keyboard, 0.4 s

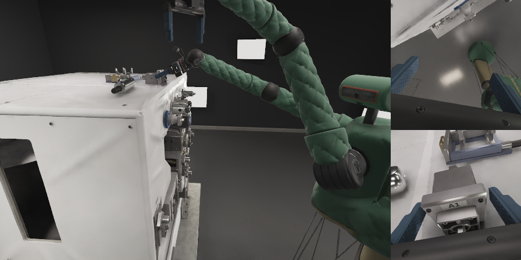R -185 94 1066, -91 42 5, 6 0 100, 98. L -31 -55 675, 0 100 0, 75 0 66, 110. Camera 1827, 1 35 94, 100 -2 0

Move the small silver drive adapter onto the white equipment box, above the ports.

R> d21 r11 L> d1
